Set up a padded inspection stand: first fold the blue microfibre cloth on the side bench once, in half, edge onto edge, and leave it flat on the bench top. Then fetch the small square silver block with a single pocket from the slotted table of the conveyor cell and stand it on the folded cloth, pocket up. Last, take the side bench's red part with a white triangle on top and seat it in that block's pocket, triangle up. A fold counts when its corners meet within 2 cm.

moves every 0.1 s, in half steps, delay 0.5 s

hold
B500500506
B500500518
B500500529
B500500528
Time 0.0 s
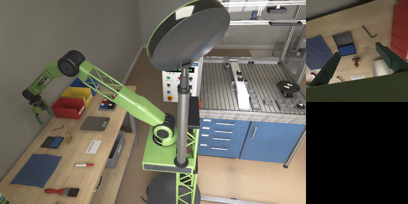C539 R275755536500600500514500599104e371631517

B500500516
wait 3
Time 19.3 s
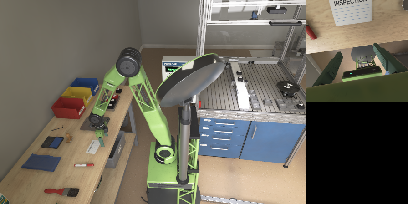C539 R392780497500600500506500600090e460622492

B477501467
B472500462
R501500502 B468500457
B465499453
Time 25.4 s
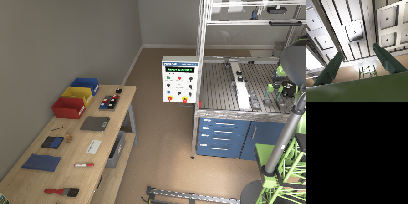C539 R754806632500600500599500483090e743649569

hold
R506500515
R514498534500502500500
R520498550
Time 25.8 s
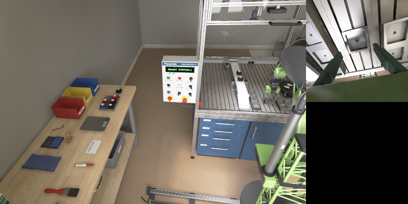C539 R755814638500600500599500483090e744653575

R521498554500504500500
R519500545
R513500532500502500500
R507498517
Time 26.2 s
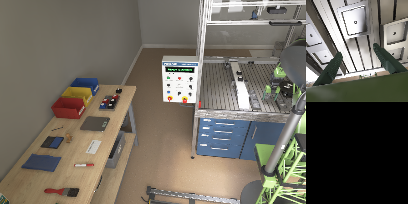C539 R756814641500600500599500483090e745655577

hold
hold
hold
R507500519500502500500
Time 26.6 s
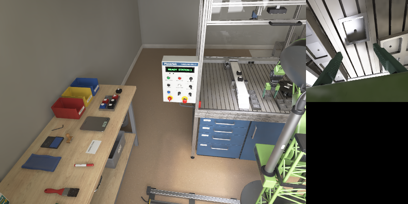C539 R760813650500600500598500481090e747658581

R515500537
R516502543500502500500
R514500536500504500500
R508500521
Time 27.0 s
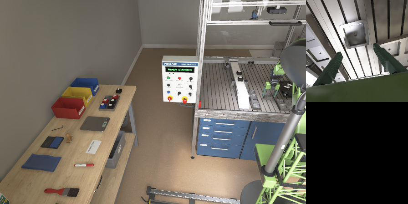C539 R760813651500600500598500481090e747659581

hold
hold
hold
R501512502
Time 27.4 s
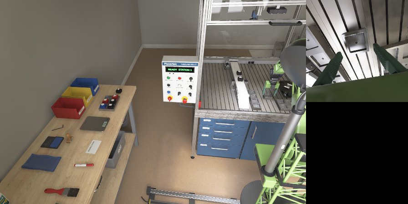C539 R763813659500600500598500479090e749662585

R501522502
R500532500
R500534500
R500530500
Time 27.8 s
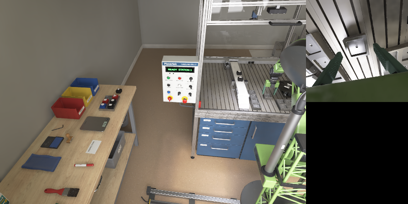C539 R763813660500600500598500478090e749663586

R500524500
R499512498
R500508500
hold
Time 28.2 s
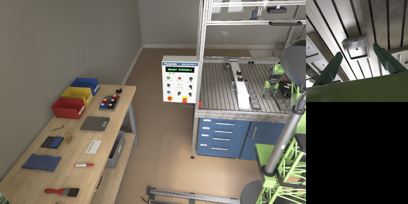C539 R763818660500600500598500478090e750666589

hold
R500500500500500500465
hold
hold
